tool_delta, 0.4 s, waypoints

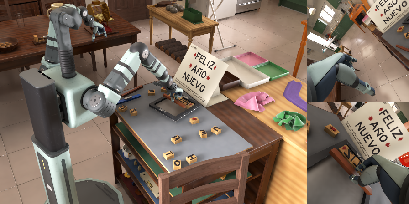R 129 1049 1599, -1 100 2, 71 -1 71, 4, tips 14 26 104, 14 49 106, 6 37 53, -8 36 47. L -322 776 1865, 0 100 0, -70 0 -71, 60, tips 13 11 103, 13 -88 104, 5 -37 62, -8 -34 55. Base. Camera 1108, 0 55 83, 100 0 0

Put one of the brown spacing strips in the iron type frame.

R492502515498504499496t501510497i501489497m500500500r500500500 L501500500500500500501t500500500i500499500m500500500r500500500 B500500500
